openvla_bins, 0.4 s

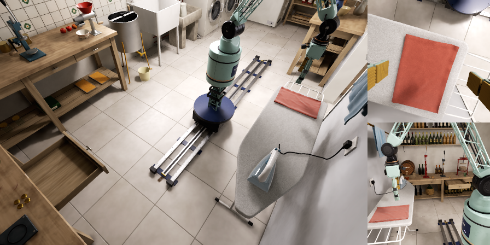R 810 -321 1331, -7 69 72, 48 -61 63, 167. Base. Camera 1864, 2 -65 -76

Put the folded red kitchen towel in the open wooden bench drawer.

127 134 112 139 151 139 255 128 128 128
